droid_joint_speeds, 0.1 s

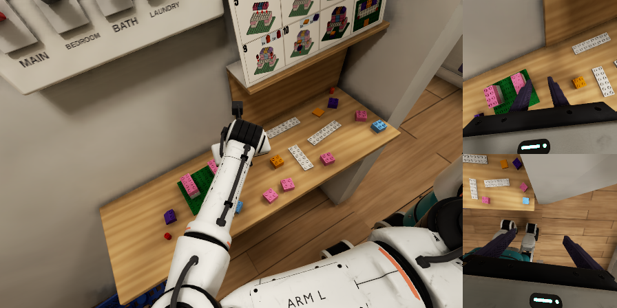R joints 117 52 -78 125 -56 106 -100, 299 -197 282, 0 0 -100, 0 -100 0, 128. L joints 82 85 -91 124 68 -62 35, 455 363 76, 45 -4 -89, -16 -99 -4, 42. Torso joints 287. Base. Camera 81 463 652, 56 -13 -82, -39 -91 -13

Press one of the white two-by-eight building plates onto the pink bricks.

[0.02, 0.00, -0.02, 0.00, 0.01, -0.01, -0.01, 0.00, 0.65, -0.40, -0.73, 0.14, 0.26, 0.16, -0.59, 0.65, -0.001, 0.000, 0.000, 0.00]
